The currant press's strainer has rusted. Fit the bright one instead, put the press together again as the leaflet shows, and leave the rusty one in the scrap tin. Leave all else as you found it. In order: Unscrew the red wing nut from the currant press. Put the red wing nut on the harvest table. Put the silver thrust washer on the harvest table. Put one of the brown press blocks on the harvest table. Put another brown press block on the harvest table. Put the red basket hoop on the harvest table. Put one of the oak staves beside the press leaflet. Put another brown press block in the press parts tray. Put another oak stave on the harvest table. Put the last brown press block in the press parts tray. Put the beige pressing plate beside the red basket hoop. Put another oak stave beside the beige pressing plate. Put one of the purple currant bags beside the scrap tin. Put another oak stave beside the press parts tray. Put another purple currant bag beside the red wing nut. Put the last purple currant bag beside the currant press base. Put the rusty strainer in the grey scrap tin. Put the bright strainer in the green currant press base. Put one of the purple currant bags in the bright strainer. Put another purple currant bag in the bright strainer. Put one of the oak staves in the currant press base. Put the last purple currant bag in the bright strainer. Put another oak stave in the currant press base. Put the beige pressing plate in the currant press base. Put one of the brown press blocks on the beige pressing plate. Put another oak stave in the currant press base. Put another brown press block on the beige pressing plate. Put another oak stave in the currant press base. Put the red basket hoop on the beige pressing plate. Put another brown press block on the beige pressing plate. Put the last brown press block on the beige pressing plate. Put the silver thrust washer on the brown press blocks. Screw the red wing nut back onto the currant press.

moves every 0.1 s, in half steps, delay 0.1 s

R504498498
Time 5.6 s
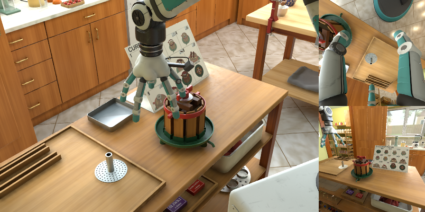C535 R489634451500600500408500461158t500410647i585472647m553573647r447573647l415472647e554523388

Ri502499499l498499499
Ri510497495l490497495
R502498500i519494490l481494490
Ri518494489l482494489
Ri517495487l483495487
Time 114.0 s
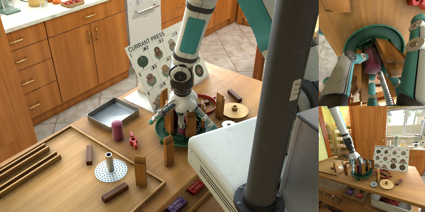C535 R514687499505597525519474595039t500473647i612464629m517523647r484523647l387463630e535534447

Rt500508496i497501503m496495497r504495496l502501501
Rt500513495i494502505m494492496r506492495l505502504
Rt500514494i494502505m493491495r507490495l506502505
R504496500t500513494i494502505l506502505
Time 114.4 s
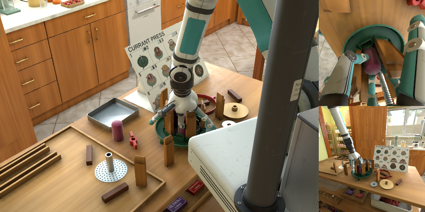C535 R514687499505597525519474595037t500475646i609465633m516522646r484522646l391465632e535535447

R504478500i494502505m494490495l506502505
R502454500i494502505l506502505
R502424498i494502504l506502504
R504402498i494502504l506502504
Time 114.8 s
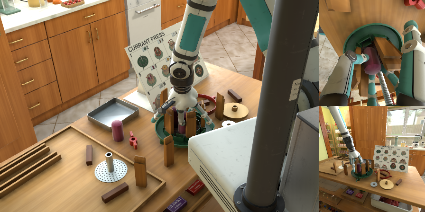C535 R514683500505597525519474595037t500475646i603467638m516522646r484522646l397467637e537532445

R504392498i495501503l506502504
R504390500i495502503l506502504
R502390500
R500392500
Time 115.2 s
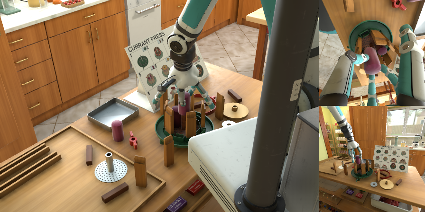C535 R514657499505597525519474595037t500475646i595469642m516522646r484522646l405469643e550518426

R498402496500504500500i497501501
R492418494500512500500
R472452489500532500500i497501501m493491495r507491495l499500499
R451486481500550500500i497501501
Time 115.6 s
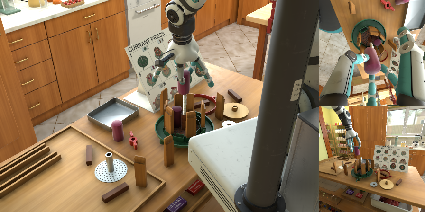C535 R513639498506597525523474594037t500475646i592470644m516522646r484522646l407470644e555515418

R441520478500560500500l500500499
R439544478500564500500l502500501
R443562478500562500500l504501502
R449574480500558500500
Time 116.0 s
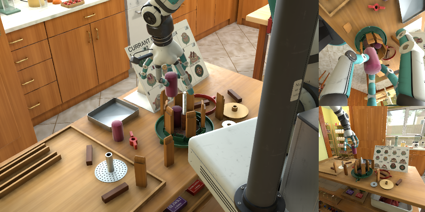C535 R499644493518596519565474572037t500475646i589471645m516522646r484522646l408470644e541520425

R453584479500554502500
R453590481500550502500
R457592483500546502500
R462594485500540502500
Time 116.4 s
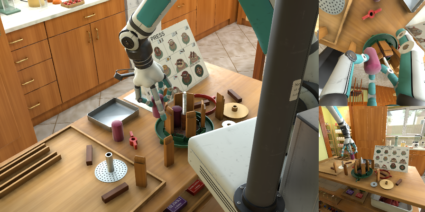C535 R490661489524596512586474544037t500475646i589471645m516522646r484522646l410471645e529529433

R470590487500532502500
R480586489500526502500
R488578492500516502500
R494570494502508502500
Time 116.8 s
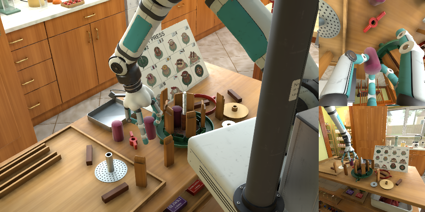C535 R482684486526596504595474518037t500475646i589471645m516522646r484522646l410471645e515546443

R498556496
R502542498t500509496m495493496r506493496
R504524498t500503499m498498499r502498499
R502510500t500499500m500501500r500501500
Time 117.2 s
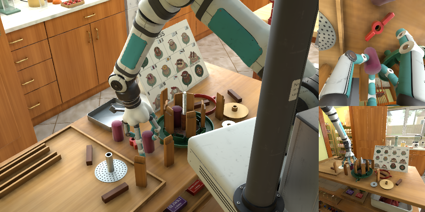C535 R481695486526596504595474516037t500475646i589471645m516522646r484522646l410471645e511552445

R502502500
Rt500499500m500501500r499500500
Rm501500500r499500500
Rt500496500i502499499m502502500r498502500l498500499
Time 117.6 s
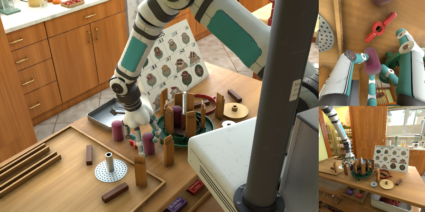C535 R481697486526597505595474516041t500473646i589471645m517524646r483523647l410471645e511553445

Rt500492500i509497495m504505500r496506500l491497495
R502490498t500491500i513496493m505507500r495507500l487496492
R502472498i513496492m503505500l486495491
R504450498t500497500i511496492r498502500l488496491
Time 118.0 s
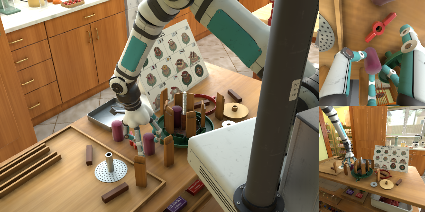C535 R481694486525597505595474516057t500464647i601468638m522530647r478530647l398467638e512551445

R504426498i510496493l490497492
R506408504498504500500l493498494
R514402512498512500500i505498496
R527408525500520500500t500503500i503499497m499498500r502497500l497499498
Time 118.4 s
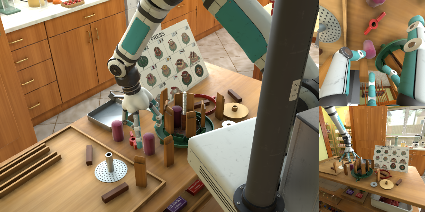C535 R482679486525597504596475514059t500463647i610464631m522531647r478530647l389464631e517543441

R541422539500532502500t500501500m500499500r501499500
R552438550500542502500t500505499i499501501m497496499r503496499l502500502
R558448558500548502500t500502500i501500499m499498500r502498500l501500500
R562454562500550502500i501500500r502498499
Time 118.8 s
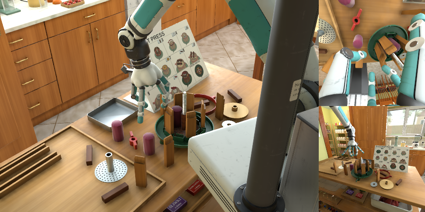C535 R492662497523597496596476483051t500467646i612464630m520528646r480527646l389464631e530534442

R564458562500550502500t500506498i497501502m497496498r504495498l501500500
R562466558500548502500t500501500i499500500m499499500r500500501l497499497
R556480552502544502500t500499501i501499499r499501501l498499498
R545502543502536502500i502499498l498499498
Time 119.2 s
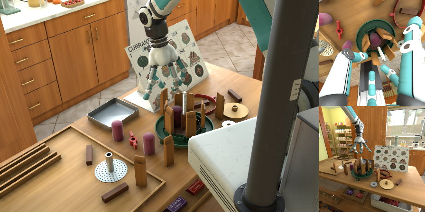C535 R505655510518598488584478449048t500468646i609464633m519526646r481526647l392465633e538533447

R529530527502522502500i504499496l497499498
R514548512502510500500l495499495
R504548502l496499496
R502536500l497499497
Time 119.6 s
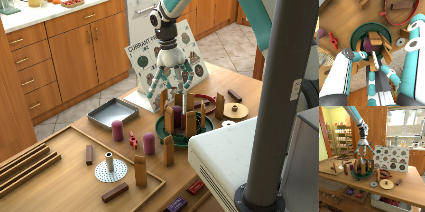C535 R509662514517598487578479440050t500467647i612464630m519527646r481526647l390464631e538537452

R502516498
hold
R504498498
hold
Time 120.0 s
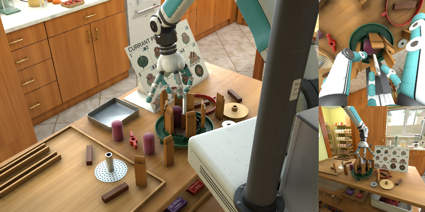C535 R508666514517598488578479441050t500467647i613463629m519527646r481526647l388463629e537539454

R502504498
R502520498
R502536496
R502546498
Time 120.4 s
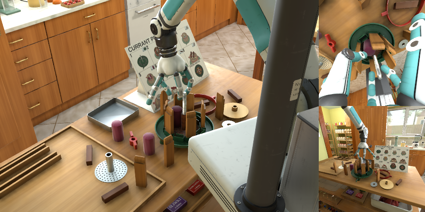C535 R508669514517598487578479441050t500467647i613463629m519527646r481526647l388463629e537540455

R502552498
R502556498
R504552498t500503500m499498501r502497500
R504542498t500506500m498497501r503496500
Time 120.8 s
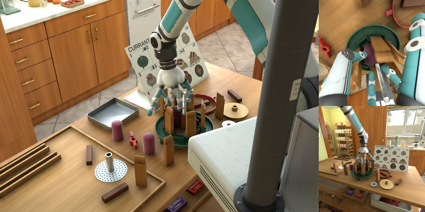C535 R508681514517598487578479441050t500467647i613463629m519527646r481526647l388463629e534546459

R502530498m497496500r503496500
R502514500m496495500r503495500
R502504498t500499500m496495500r503495500
Rt500505498i499500501m498497498r502497498
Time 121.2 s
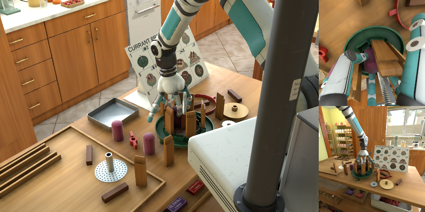C535 R508687514517598488578479441040t500472647i613463629m517523648r484522648l388463629e532550462

Rt500510496i496501504m496494496r505494496l504502504
Rt500515493i494502505m494491494r507492494l506502505
Ri494502505m494490495r506491495l506502505
R504490498t500513494i494502505l506502505
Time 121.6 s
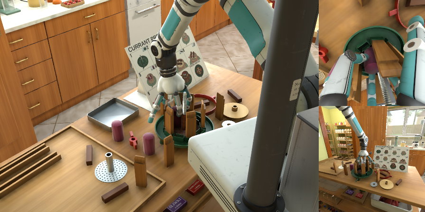C535 R508687514517598488578479441038t500474646i608465633m516523646r485522646l392465633e532550462

R504470498i494502505l506502505
R504444500i494502504l506502504
R504416500i494502504l506502504
R502400498i494502504l507502504
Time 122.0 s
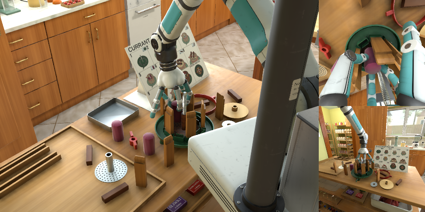C535 R508679514517598488578479441038t500474646i601467639m516523646r485522646l399467639e534547459

R502392498i493502504l507502504
R502392498498500500500i493502504l507502504
R500390500m494490495l506502503
R498394500i496502502l505502502
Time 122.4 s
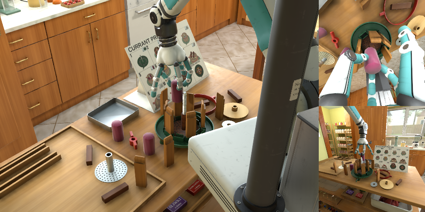C535 R508655514516598488578480441038t500474646i593469643m516523646r485522646l407470643e539535450

R494408498
R480434497500496500500
R454474495500490500500
R432516492500488500500
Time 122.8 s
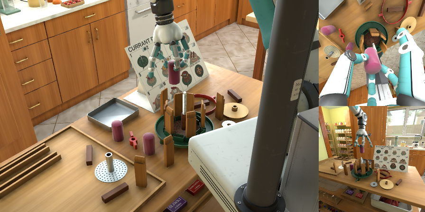C535 R504638513516598488579480442038t500474646i591471645m516523646r485522646l411471645e542529444

R422560490498486498500
R424588490500486500500
R434602490500488502500
R446604492500490502500
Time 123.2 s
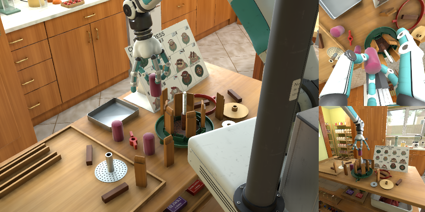C535 R487653512519598489585479451038t500474646i590471645m516523646r485521646l411471645e531538448

R458604493500492502500
R470600495502494502500
R482592497502496502500i499500501m495489495r505491496
R490582496
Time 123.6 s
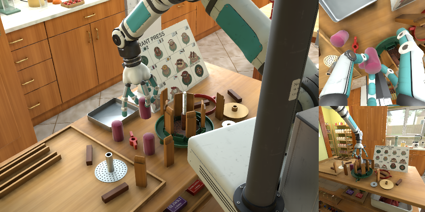C535 R478679510519598490587478456038t500474646i590471645m516523646r485521646l411471645e519555455

R496572498500498502500
R500564498
R502552498
R502538498t500508497m497493497r502494498
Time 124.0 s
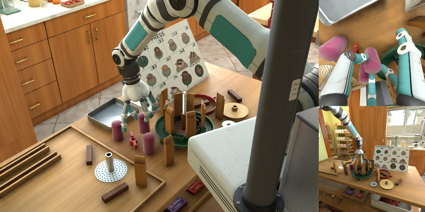C535 R477694510519598490588478457038t500474646i590471645m516522646r485521646l411471645e515564459

R502520500t500501500m499499500r500499500
R504506498t500499500m500501500r500501500
R504500498m501501500r500501500
R502500500r500501500
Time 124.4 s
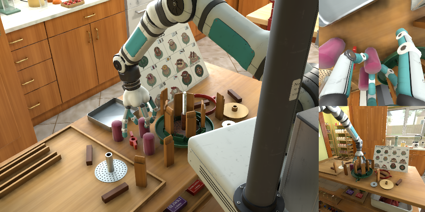C535 R477696510519598490588479457041t500472647i590471645m517524647r484523646l411471645e515566459

Rt500499500m501500500r499501500
Rt500495500i502499499m503503500r497503500l498499499
Rt500491500i511496493m505507500r495506500l489496494
Rt500492500i513496492r495506500l487496492
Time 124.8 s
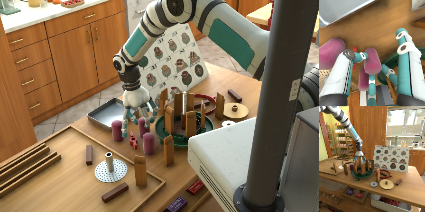C535 R476697510519598490588479457047t500469647i591471645m519526647r482525646l410471644e515566459

Ri513496492m502503500l484495490
Ri512496491
R504482498i510497492l493497495
R504460498i504499496l494498495
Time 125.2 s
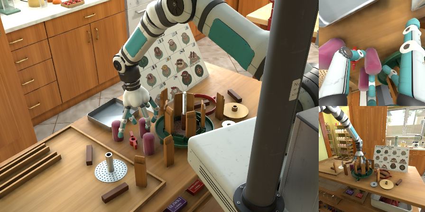C535 R477696510519598490588479457059t500463647i607465634m522530647r478530646l393465634e515566459

R502434500i504499497
R504414498500498500500i503499497l496499497
R510408498500484500500
R520416495500464500500t500501500i502499498m499499500r500499500
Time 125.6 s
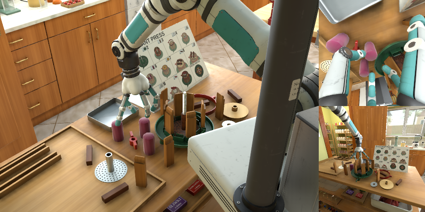C535 R477679510519598492590480462059t500462647i612464630m522530647r478530647l387463629e519554455

R528432497500444502500t500504500m497496500r502496500
R534448497500430502500t500508500m495494500r505494500
R538460497500424502500t500510500m494492500r506492500
R540464497500424502500t500506500m499499500r503496500
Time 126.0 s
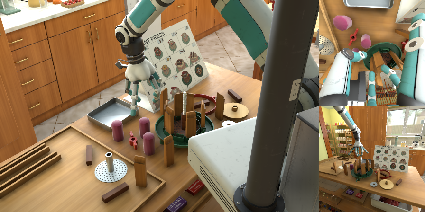C535 R484667510519598502598481510045t500470647i613463629m518525647r482525647l387463629e525542448

R542466495500422502500t500505498i499500501m497496498r503496498l501500501
R542466495500420502500t500501500i500500499m499498500r501499500l500500499
R540468497498420502500t500503500i500500499m498496500r502497500
R540470497498422500500i501500499m498497501
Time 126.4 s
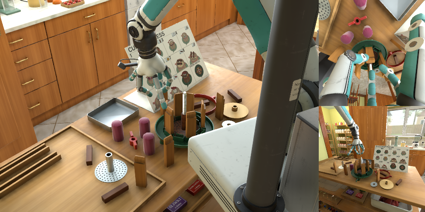C535 R491660509514599511579483558038t500474646i612464630m516522646r484522646l388464630e531534443

R540474497498422500500t500503499i500500501m498497499r502498499l498499498
R542474497498420500500t500500501i501500500m500499500r500500501
R540478497498422500500t500501500i499500501m499499499r500499500
R538480497498424500500t500505498i498501502m497496498r503496498l499500499
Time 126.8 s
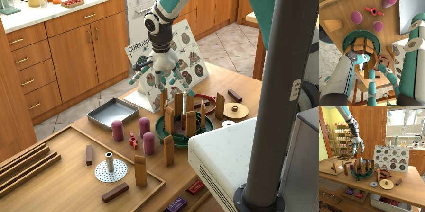C535 R499655509505599515532484594033t500476646i613463629m514519646r485520647l390464632e540526438

R538482497498426500500t500501500i499500500m499500500r501499500l498499498
R538484497496426500500t500499501i501500499m500501501l497499497
R538488499496426500500
R536490499498428500500m501501501
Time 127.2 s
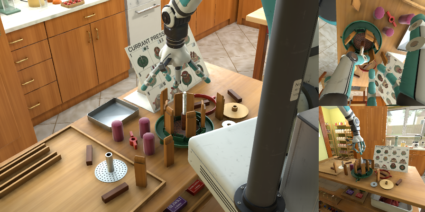C535 R508651509495599513469486594030t500477646i613463629m513519646r486519646l389464631e549522434

R536494497498428498500
R534504497498430498500
R530522499500442498500
R520548499500464500500
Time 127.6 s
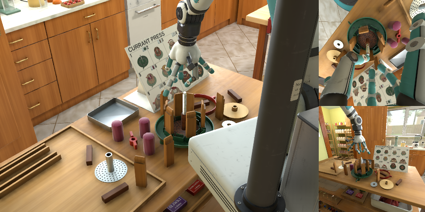C535 R514652508491599509430487571031t500477647i613463629m514519647r486519647l389464631e552521434

R510564498500484500500
R506558498500494500500
R504540498
R504518498
